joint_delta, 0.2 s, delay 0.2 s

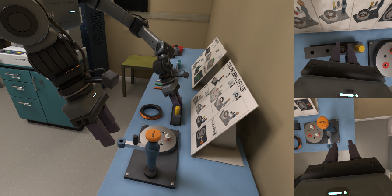R joints 37 85 -44 128 -64 -21 -60, 427 -381 241, 44 5 -90, 10 -99 0, 35. L joints 55 23 -79 79 -46 -44 -75, 589 54 69, 48 -13 -87, -25 -97 0, 21. Torso joints 555. Base. Camera 569 -659 532, -16 84 -52, 98 21 3

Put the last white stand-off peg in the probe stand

R500500500500500500500500 L509505529557422471556488
